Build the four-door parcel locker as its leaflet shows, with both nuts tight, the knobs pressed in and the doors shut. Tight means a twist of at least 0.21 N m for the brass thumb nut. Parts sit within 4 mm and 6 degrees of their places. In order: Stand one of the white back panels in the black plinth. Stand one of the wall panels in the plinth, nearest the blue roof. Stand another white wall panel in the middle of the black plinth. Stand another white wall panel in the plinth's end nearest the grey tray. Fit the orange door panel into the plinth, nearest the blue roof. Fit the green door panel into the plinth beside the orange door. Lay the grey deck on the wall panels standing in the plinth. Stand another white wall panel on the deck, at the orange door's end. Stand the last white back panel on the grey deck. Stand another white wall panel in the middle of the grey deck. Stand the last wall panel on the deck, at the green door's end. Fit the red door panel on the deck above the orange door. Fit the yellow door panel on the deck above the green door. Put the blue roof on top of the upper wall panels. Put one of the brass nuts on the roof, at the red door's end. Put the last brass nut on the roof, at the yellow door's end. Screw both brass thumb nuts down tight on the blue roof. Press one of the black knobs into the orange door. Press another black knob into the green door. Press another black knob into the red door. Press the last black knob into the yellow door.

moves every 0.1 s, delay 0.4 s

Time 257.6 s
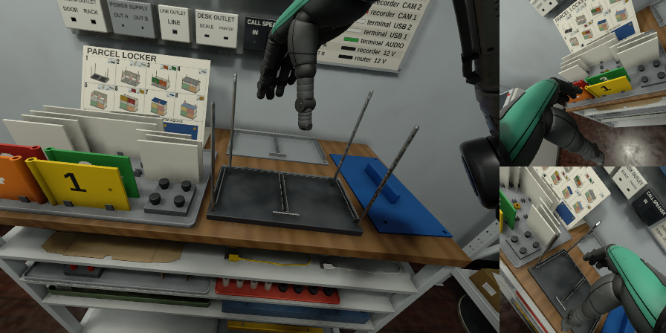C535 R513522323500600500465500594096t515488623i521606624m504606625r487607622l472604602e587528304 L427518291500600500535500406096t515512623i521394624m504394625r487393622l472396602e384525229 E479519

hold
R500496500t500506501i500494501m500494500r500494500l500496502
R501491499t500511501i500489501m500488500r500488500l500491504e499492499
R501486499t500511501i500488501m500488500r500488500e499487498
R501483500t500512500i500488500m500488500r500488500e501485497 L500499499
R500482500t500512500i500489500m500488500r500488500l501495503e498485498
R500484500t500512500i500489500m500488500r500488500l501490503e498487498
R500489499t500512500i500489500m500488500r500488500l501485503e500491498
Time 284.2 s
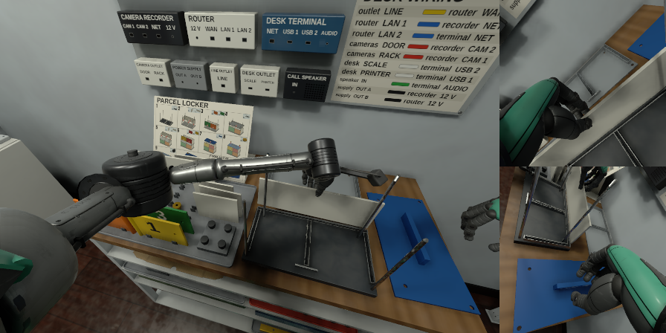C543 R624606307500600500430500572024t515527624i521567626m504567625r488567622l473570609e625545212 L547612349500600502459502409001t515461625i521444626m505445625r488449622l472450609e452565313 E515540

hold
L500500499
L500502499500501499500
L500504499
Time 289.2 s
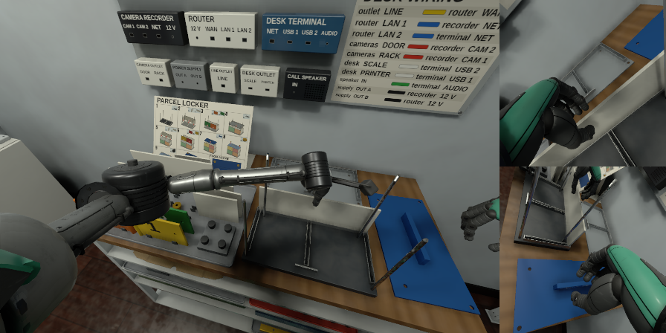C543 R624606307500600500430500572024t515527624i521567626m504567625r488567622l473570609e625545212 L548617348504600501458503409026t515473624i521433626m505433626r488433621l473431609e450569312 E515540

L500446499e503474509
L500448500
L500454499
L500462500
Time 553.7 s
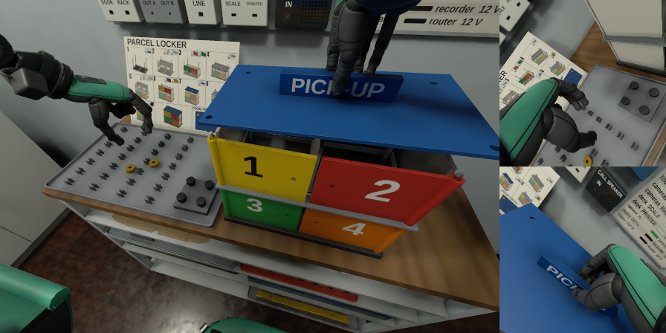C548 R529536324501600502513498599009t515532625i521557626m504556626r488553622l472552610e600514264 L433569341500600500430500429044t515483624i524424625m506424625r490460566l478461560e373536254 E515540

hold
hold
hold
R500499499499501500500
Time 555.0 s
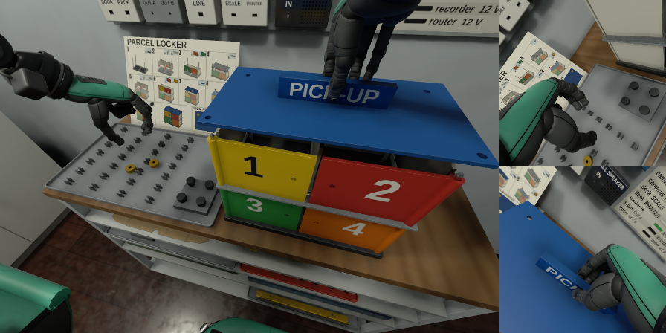C548 R529539324498600499518501598009t515532625i522556626m504556626r488554622l471552610e599515265 L433569341500600500430500429044t515483624i524424625m506424625r490460566l478461560e373536254 E515540

R500505500
R500504500
R500504500
R500504499
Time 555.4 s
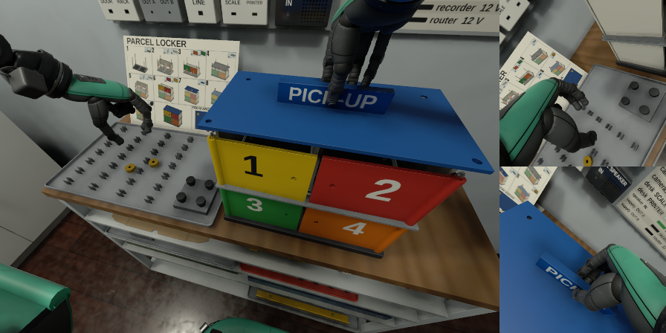C549 R529541324498600498519502598009t515532625i522556626m504556626r488554622l471552610e600515265 L433569341500600500430500429044t515483624i524424625m506424625r490460566l478461560e373536254 E515540

R500505499
R500504499
R500504499
R500504500l501499499
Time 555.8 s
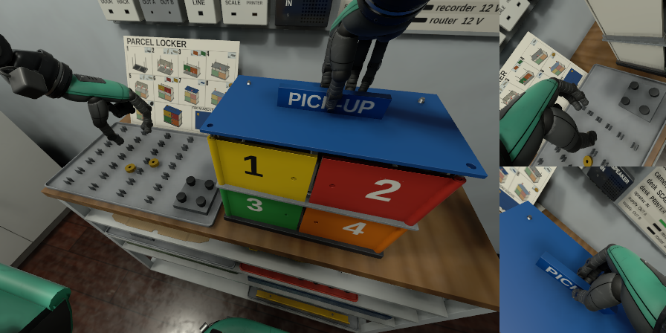C549 R529543324498600498519502598009t515532625i522556626m504556626r488554622l471552610e600516265 L433569341500600500430500429044t515483624i524424625m506424625r490460566l478461560e373536254 E515540

R500503500
hold
hold
R500502500t500511497i499492497m500499500r500498499
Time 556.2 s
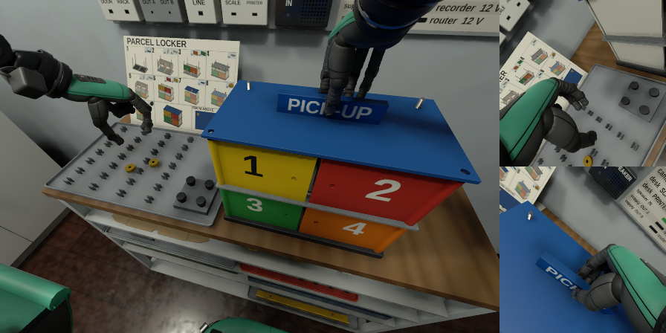C549 R529545324498600498519502598009t515532625i522556626m504556626r488554622l471552610e601518265 L433569341500600500430500429044t515483624i524424625m506424625r490460566l478461560e373536254 E515540

Rt500499500i500499500m500499500r500499500
Ri500501500m500501500r500501500l500501500
Rt500499500i500502500m500502500r500502500l500502500
Rt500499500i500503500m500503500r500503500l500503500
Rt500498500i500503500m500504500r500504500l500504500
Rt500493499i500509499m500509499r501508499l500509500
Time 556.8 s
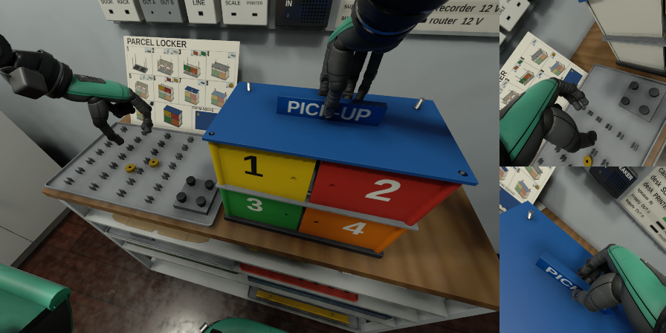C548 R529546325498600499519502598011t515530625i522557626m504556626r487554622l472552609e601518265 L433569341500600500430500429044t515483624i524424625m506424625r490460566l478461560e373536254 E515540

Rt500490499i499513499m500513499r500512499l500518500
Rt500493500m500511500
Rt500498500r500510500l500510500
Rl500505500
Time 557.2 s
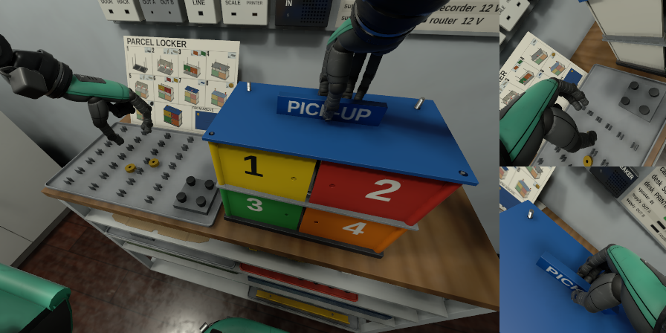C549 R529547324498600498519502598016t515528625i522560626m504560626r487557622l472556609e601518265 L433569341500600500430500429044t515483624i524424625m506424625r490460566l478461560e373536254 E515540

hold
hold
hold
hold
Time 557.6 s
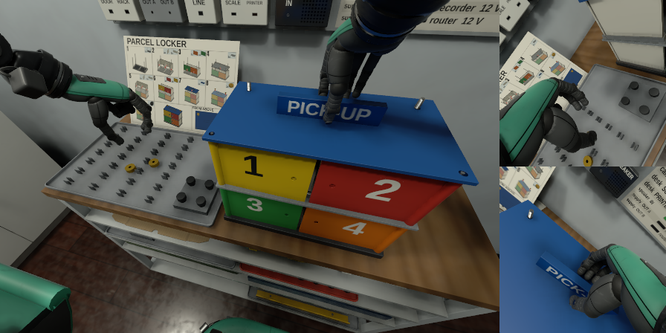C549 R529547324498600498519502598036t515521625i521572625m503572625r488570621l472572609e601518265 L433569341500600500430500429044t515483624i524424625m506424625r490460566l478461560e373536254 E515540

hold
R500497499
R500492499
R500486500
R500480500
R500478499
R500478499
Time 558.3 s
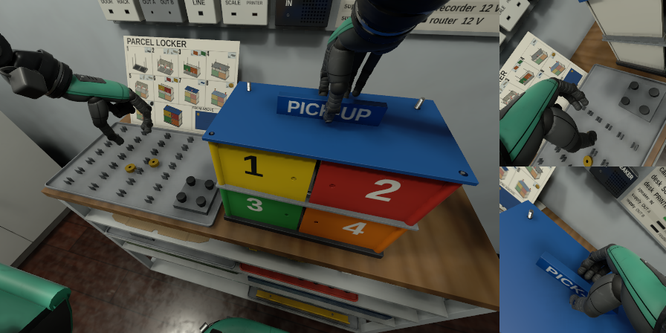C549 R529546324498600498519502598035t515521625i521572625m503572625r488573621l472575609e601518265 L433569341500600500430500429044t515483624i524424625m506424625r490460566l478461560e373536254 E515540

R500484499
R500492499
hold
hold
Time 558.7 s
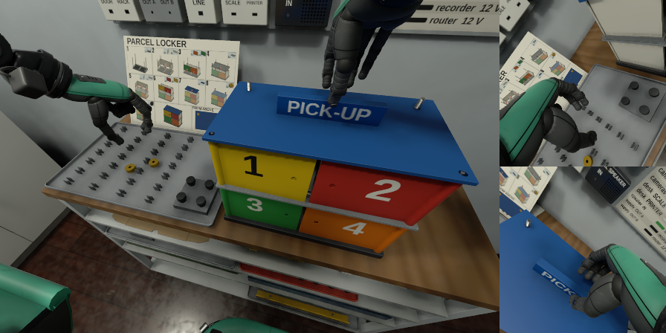C549 R529538324498600498519502598035t515522625i521572625m503572625r488573621l472575609e600515265 L433569341500600500430500429044t515483624i524424625m506424625r490460566l478461560e373536254 E515540

hold
Rt500499500i500501501
Rt500492501i501510502m501506501r500494498l501499500
Rt500480502i501520502m501517502r500481487l503485496
Rt500472500i502528499m502527501r501470467l507467480
Rt500475497m502527499r502474454l506467462
Ri501513497m502518498r502489461l504482460
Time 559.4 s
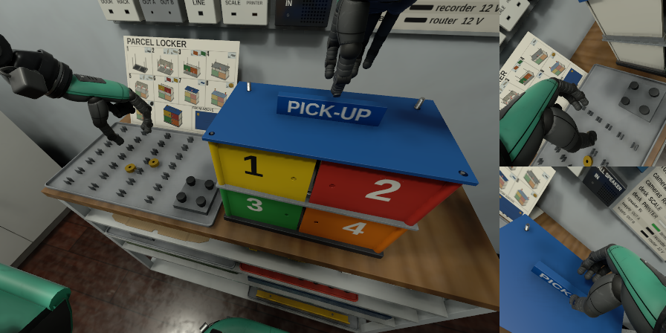C549 R529535324498600498519502598036t515521624i521573626m503572625r488573621l472575609e599514265 L433569341500600500430500429044t515483624i524424625m506424625r490460566l478461560e373536254 E515540

Rr500498479l501496474
Rr500501493l500501488
Rr500500498
R505500499500498500500t500505501i500495501m500495500l500501497 L499504502500499500500t500499500i500501500m500501500
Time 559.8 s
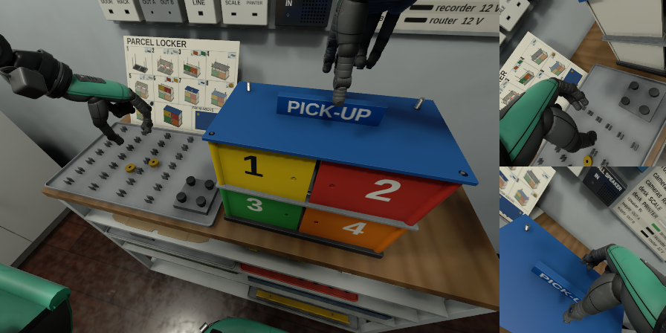C549 R529535324498600498519502598090t515494625i523600626m505598627r489542588l479542589e599514265 L433569341500600500430500429044t515483624i524424625m506424625r490460566l478461560e373536254 E515540

R513500496500496500500t500511501i500489501m500489500r500500499l500500498 L496511506500498500500
R524500493501493500500t500512501i500488501m500489500e522504481 L494519511500495500500
R532500490501490500500t500513500i500489500m500489500 L491525516500493500500
R541500488500488500500t500512500i500489500m500489500 L489530520500492500500
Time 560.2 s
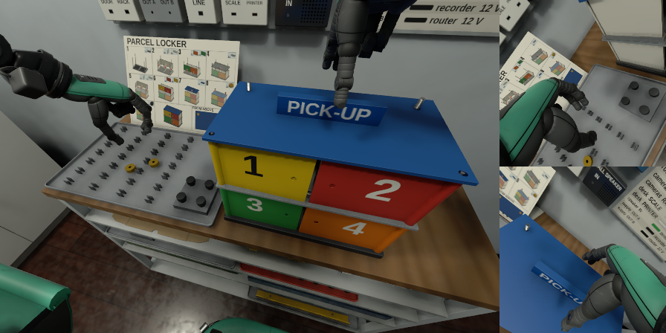C549 R529535324498600498519502598096t515488623i523606624m507606626r490540567l479539562e599514265 L433569341500600500430500429044t515483624i524424625m506424625r490460566l478461560e373536254 E515540

R547500486500486500500t500512500i500490500m500488500 L486535522501491500500
R552500486500485500500t500506500i500491500m500489500 L485538524501490500500
R553500486500485499500t500505500i500496500m500495500 L485539524501490500500
R553501485500485499500t501500500i501500500m500499500 L487537523500491500500
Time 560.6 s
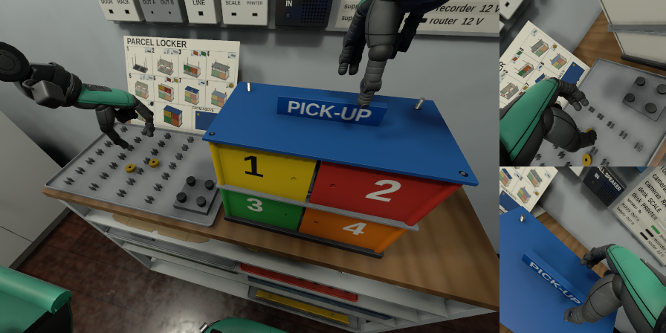C549 R537535322498600499510501600076t515501624i523592626m506594626r490540566l478539560e607516258 L431576345500600500434500425042t515482625i524425625m506425625r490460566l478461560e373536255 E515540

R551502484500484500500t500506500i500498500m500497499r500500499l500500499 L488535520501492500500
R551502484500484500500t500501500i500498500m500498500r501500500l501500500e513509454 L490530516501493500500
R551501484500484500500t500504500i500497500m500497500r500501500 L492526511501493500500
R552500485500484500500t500499500i500499500m500501500r500500501 L495520508501495500500
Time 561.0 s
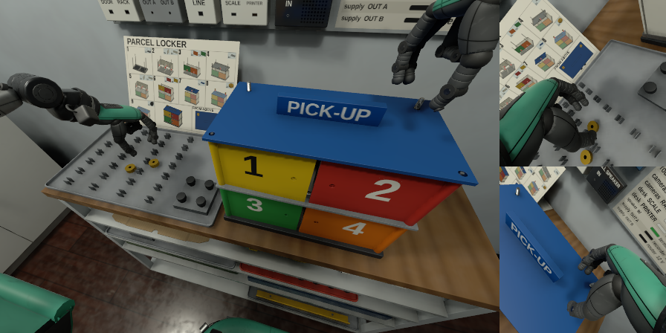C548 R557536316499600499489501599054t515512624i523581626m506581626r490540566l478539560e619524241 L425591354500600500444500417042t515482625i524425625m506425625r490460566l478461560e374535260 E515540

R553500486500484499500m500501500 L497517504
R552500486500485499500i500501500m500501500 L500510503
R551501485500485499500 L500505501
R548501486500485500500
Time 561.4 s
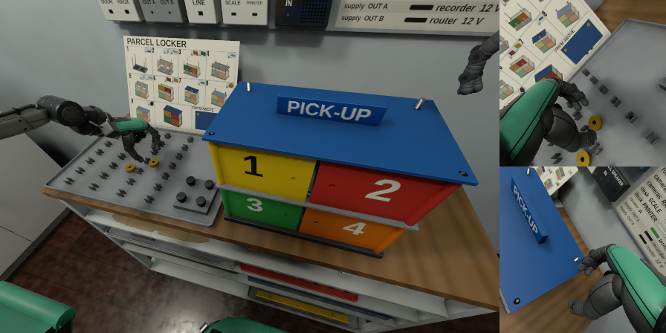C549 R578536309499600500468500595049t515515624i523579626m506579625r490540566l479539560e624528222 L421604361501600500453500412042t515482625i524425625m506425625r490460566l478461560e376536266 E515540

R544502487500486500500
R538501489500488500500
R532500491500491499500
R525500493500493499500
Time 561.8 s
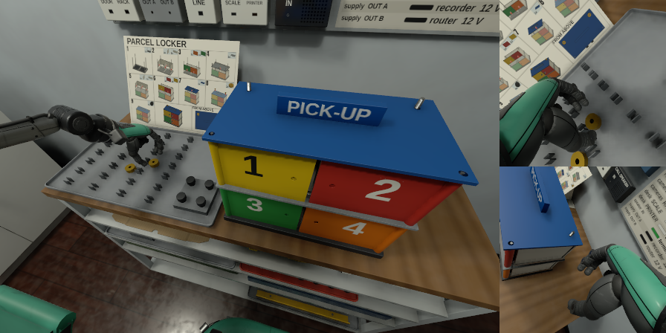C549 R599536303500600500448500585050t515514624i524579626m506579625r490540566l479539560e625530213 L421609363501600500455500411042t515482625i524425625m506425625r490460566l478461560e376536268 E515540

R518500495500494499500
R511500496
R505499498
hold
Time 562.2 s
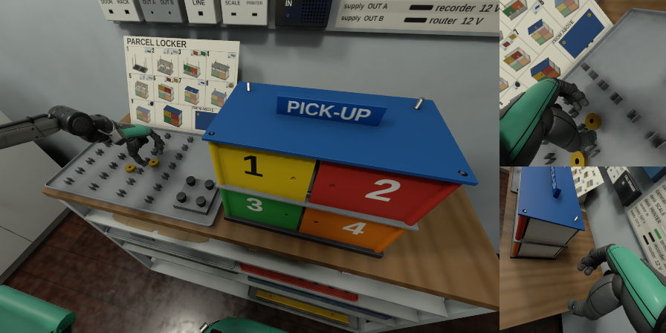C549 R615537299499600500434499575050t515514624i524579626m506579625r490540566l479539560e625530211 L421609363501600500455501411042t515482625i524425625m506425625r490460566l478461560e376536268 E515540

hold
hold
L500505500500499500500
L500511499
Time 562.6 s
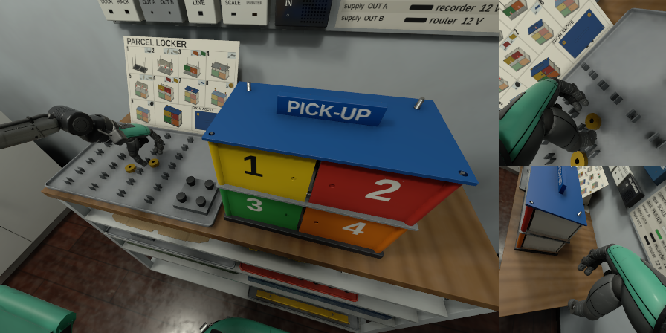C549 R621537297500600500430500572050t515514624i524579626m506579625r490540566l479539560e625530212 L421609363501600500455501411042t515482625i524425625m506425625r490460566l478461560e376536268 E515540

L500513498499499501500
L500511499
L501506500
R500500500
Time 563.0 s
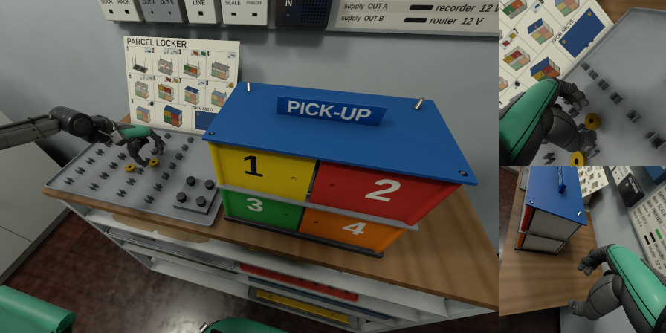C549 R621537297500600500430500572050t515514624i524579626m506579625r490540566l479539560e625530212 L421610363501600500456501410042t515482625i524425625m506425625r490460566l478461560e376536268 E515540

hold
hold
Lt500495500i500505500m500505500
hold
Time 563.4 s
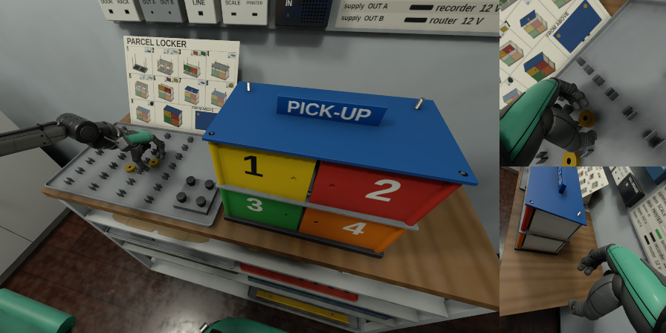C549 R621537297500600500430500572050t515514624i524579626m506579625r490540566l479539560e625530212 L421614362500600499456499410042t515482625i524425625m506425625r490460566l478461560e377536269 E515540

Lt500495500i500505500m500505500
Lt500495500i500505500m500505500
Lt500495500i500505500m500505500
Lt500495500i500505500m500505500
Lt500495500i500505500m500505500
Lt500500499i500505500m500501500
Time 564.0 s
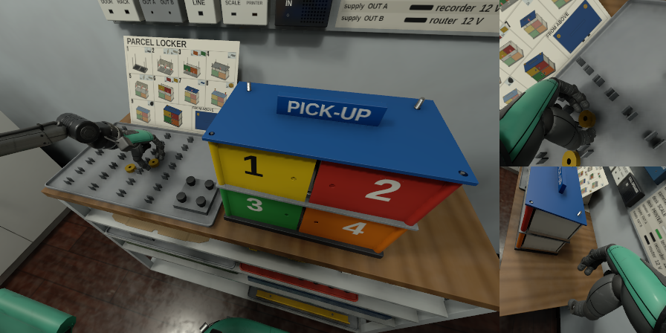C549 R621537297500600500430500572050t515514624i524579626m506579625r490540566l479539560e625530212 L421614362500600499456499410033t515477625i524430625m506430625r490460566l478461560e377536269 E515540

Lt500497499i500501499m500502499
Lt501491498i499502499m500504498r500500499l500500498
Lt501486497i499504499m500505498r500500497l501500497
L500500499i499505499
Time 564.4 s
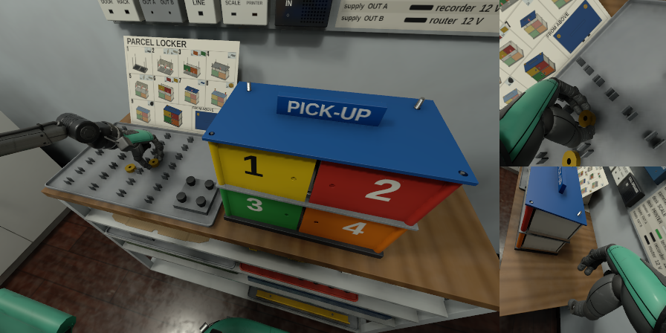C549 R621537297500600500430500572050t515514624i524579626m506579625r490540566l479539560e625530212 L421614362500600500456500410024t515474625i524435626m506434626r490460566l478461560e377536269 E515540

Lm500506498r500500497l501499497
L500495500i499506498r500500497
L500485500t501488497l501500498
L500473500r500500497l500500498
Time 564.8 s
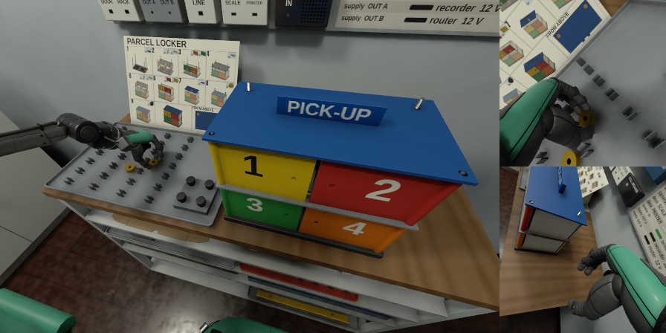C549 R621537297500600500430500572050t515514624i524579626m506579625r490540566l479539560e625530212 L421614362500600499456499410022t515473624i524436625m506435625r490460565l479461558e377536269 E515540

L501464499
L501455499t501486496r500499497l500500498
L502447500m499507497l500499498
L501443501r500499498l500499498
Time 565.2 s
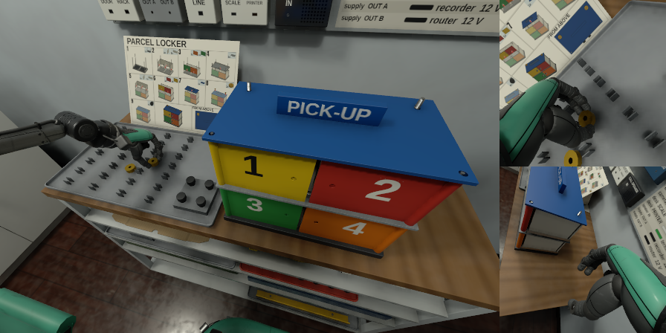C549 R621537297500600500430500572050t515514624i524579626m506579625r490540566l479539560e625530212 L421612362500600499456499410022t515472624i524436625m507435625r490460561l479460555e376536268 E515540

L500442502t500487497
L500442502m500507498r500499499l500499499
L500443501
L500443500
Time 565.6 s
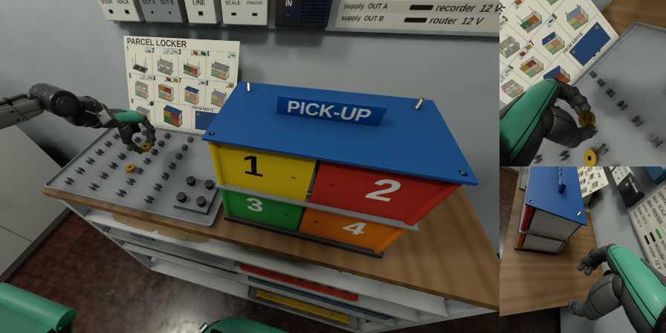C549 R621537297500600500430500572050t515514624i524579626m506579625r490540566l479539560e625530212 L421594362500600500457500410021t515472624i524436625m506435625r490459558l479460553e375535265 E515540

L500442500r499499499
L500441500
L501441500
L507444499e508487518
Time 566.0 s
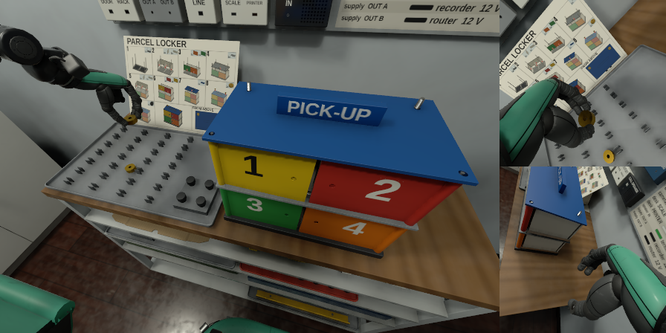C549 R621537297500600500430500572050t515514624i524579626m506579625r490540566l479539560e625530212 L421571363500600500456500410021t515472624i524436625m506435625r490458557l478458551e375533265 E515540

L517449497
L531460493500499500500
L543477489500498500500
L552490488500498500500
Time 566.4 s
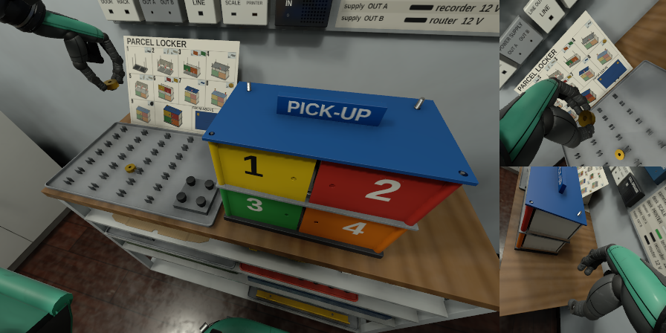C549 R621537297500600500430500572050t515514624i524579626m506579625r490540566l479539560e625530212 L421547362500600500456500410021t515472624i524436625m506435626r490458556l478458551e377531271 E515540

L556498489500498500500
L557503488
L556504486500498500500
Re501500500 L556504485e514479513
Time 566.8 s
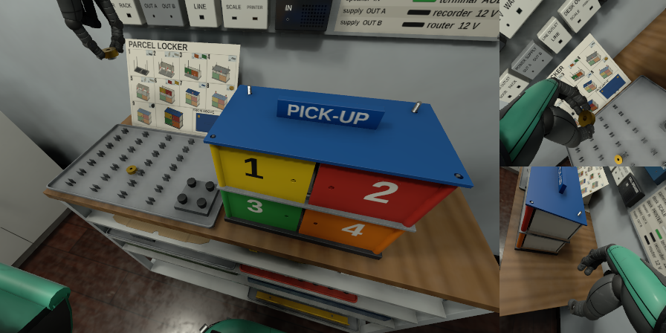C548 R621538298500600500430500572050t515514624i524579626m506579625r490540566l479539560e625531212 L432532360500600500458500409021t515472624i524436625m506435626r490458556l478458551e382527279 E515540

L557505486500498499500e517475514
L556503487
L556505488500498500500
L556502489
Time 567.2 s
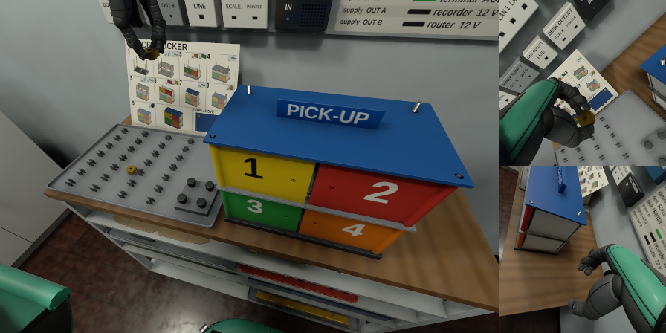C548 R621538297500600500430500572050t515514624i524579626m506579625r490540566l479539560e625531212 L455533355500600500460500408021t515472624i524436625m506435626r490458556l478458551e387525287 E515540

L556504489500498500500e536484524
L557504487e538482521
L557504486500498499500
L556504486
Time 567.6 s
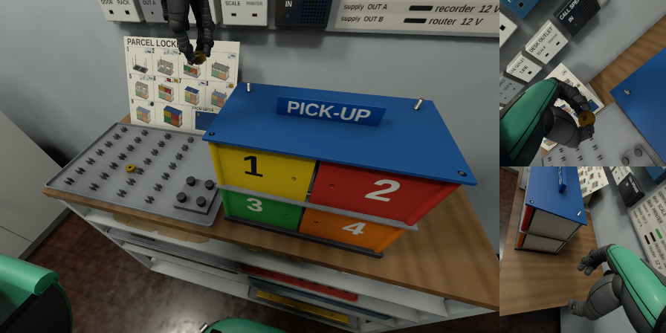C548 R621537297500600500430500572050t515514624i524579626m506579625r490540566l479539560e625530212 L478533349500600500462500407021t515472624i524436625m506435626r490458556l478458551e396516294 E515540

L554504486500498500500
L554503487
L555503488501498499500e551488509
L555503488501498499500e551489505
